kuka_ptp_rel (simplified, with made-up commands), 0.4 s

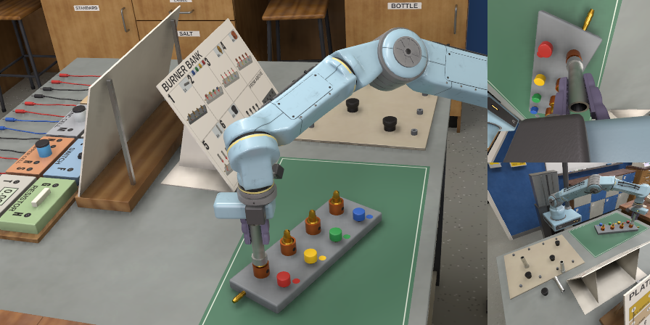R joints -22 61 41 54 -63 91 -70, 596 410 112, 0 0 -100, 99 14 0, 21. Torso joints 518. Base. Camera 261 1320 860, 31 -80 -52, -95 -30 -11

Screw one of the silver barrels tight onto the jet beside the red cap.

PTP_REL {A1 -0.75, A2 -0.16, A3 -1.61, A4 -0.56, A5 1.47, A6 -0.26, A7 10.35}
GRIP(12.1)
